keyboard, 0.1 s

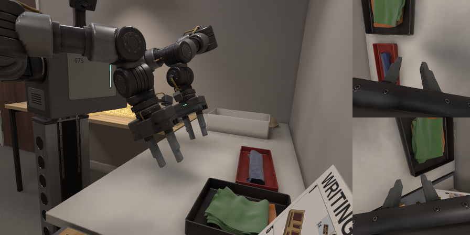R -4 223 534, 45 89 -11, 82 -46 -34, 40. L 86 225 765, 34 90 -29, -75 44 49, 40. Base. Camera 1161, 1 22 98, 100 -5 0

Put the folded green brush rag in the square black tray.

R> a2 r1 w1 L> a1 r2 w2
